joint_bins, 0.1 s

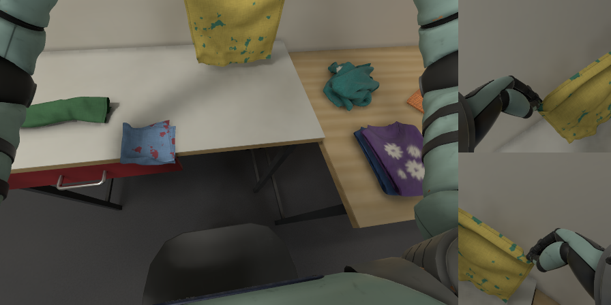R joints 87 57 -29 83 91 -92 68, 685 -208 1103, 20 31 -93, 98 0 21, 0, tips 11 43 100, 17 40 102, 4 47 104. L joints 98 33 -35 76 78 -99 86, 683 17 1099, 19 -31 -93, -98 1 -20, 0, tips 12 -44 99, 18 -46 105, 4 -43 103. Torso joints 155. Base. Head -8 50. Camera 193 -11 1244, 43 -9 -90, -13 -99 3

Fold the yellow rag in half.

120 134 130 144 126 130 136 0 128 128 128 128 128 128 128 128 128 122 131 128 143 128 123 136 0 128 128 128 128 128 128 128 128 128 128 128 128 128 128 128
